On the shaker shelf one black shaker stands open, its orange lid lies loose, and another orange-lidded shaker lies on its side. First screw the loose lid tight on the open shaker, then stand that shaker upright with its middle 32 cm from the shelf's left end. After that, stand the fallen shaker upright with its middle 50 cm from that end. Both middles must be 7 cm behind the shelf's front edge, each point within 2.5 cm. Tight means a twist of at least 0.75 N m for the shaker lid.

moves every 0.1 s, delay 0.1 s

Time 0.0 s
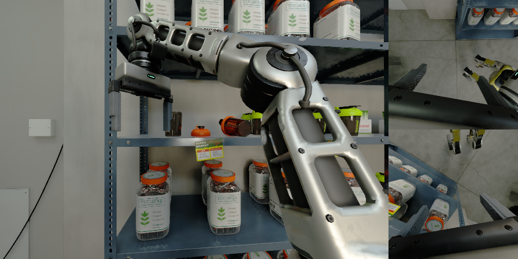C500 R475498323500600500435500424110e534478300 L402498237503593536599504483110e410498167

hold
R501500501501502500500
R502499502502504501500
R503498504504509502500e507501504
R505496507506515503500e510503507
R507495511508522505500e514504508
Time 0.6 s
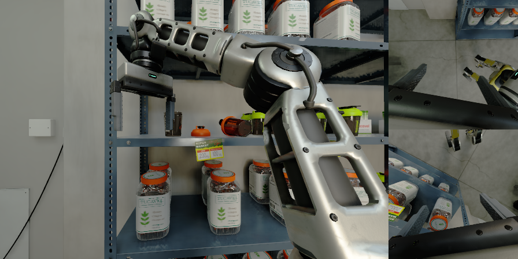C500 R476498324498600505428502431110e535478301 L402498236503593536599504483110e410498167

R509493514510528508500e518505508
R511491515511533511500e520506510
R513491516511535513500e520508512
R512491517510536514500e518511515
R512490517509536516500e515512516
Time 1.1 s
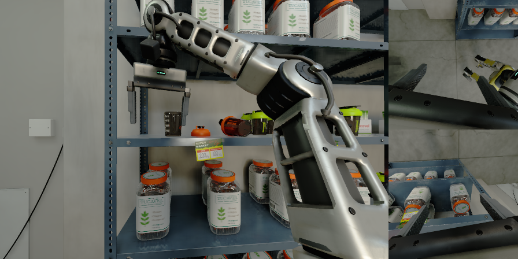C500 R482493332488595529401492486110e546482307 L402498237503593536599504483110e410498167

R512490517507535518500e515512514
R513490517506534519500e516511510
R513490516506533521500e517507505
R513490516505533522500e517507504
R513490516504532523500e514509506
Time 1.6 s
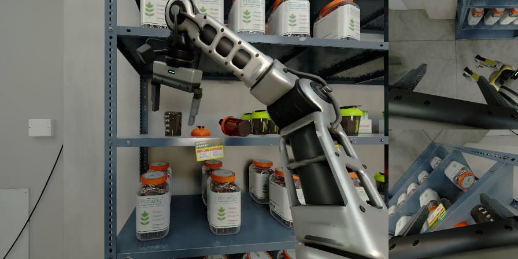C500 R489488341480584550420457542110e555488312 L402498237503593536599504483110e410498167

R513490516503530524500e512511509
R513490516501529525500e512511509
R513490516500529526500e511511508
R513490515500528527500e510511507
R513490515500527527500e509511507
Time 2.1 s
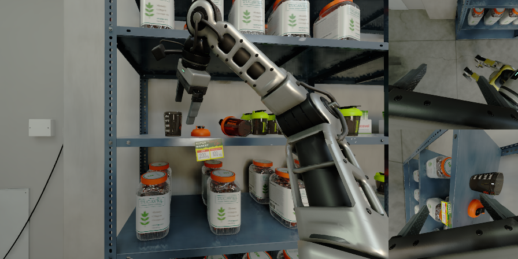C500 R495483349475573563473432568110e560492315 L402498237503593536599504483110e410498167

R513490515498526528500e509510507
R513490515497525529500e508511507
R513490515497524529500e503514512
R513490514497524529500e500515514
R514490515496523530500
